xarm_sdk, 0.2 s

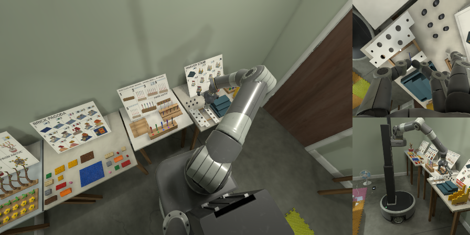R 585 -349 896, 10 2 -99, 86 -50 8, 0, tips 0 -11 176, 30 104 173, 0 10 178, -30 100 174. Base. Head -20 58. Camera 5 133 1833, 50 -18 -85, -34 -94 0
arm.set_servo_cartesian([585.3, -349.4, 895.9, 175.6, -3.9, 60.2])
arm.set_gripper_position(0)
arm.move_thumb(0.0, -11.0, 176.1)
arm.move_index(30.3, 103.6, 172.6)
arm.move_middle(0.0, 10.3, 178.2)
arm.move_ring(-30.3, 99.8, 174.1)
base.move(0.0, 0.0, 0.0)
head.move(-19.9, 58.0)

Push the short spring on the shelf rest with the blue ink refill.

arm.set_servo_cartesian([585.5, -349.6, 896.0, 175.6, -3.9, 60.2])
arm.move_thumb(0.0, -5.9, 174.2)
arm.move_index(30.3, 104.1, 172.2)
arm.move_middle(0.0, 1.9, 175.0)
arm.move_ring(-30.3, 99.7, 174.2)
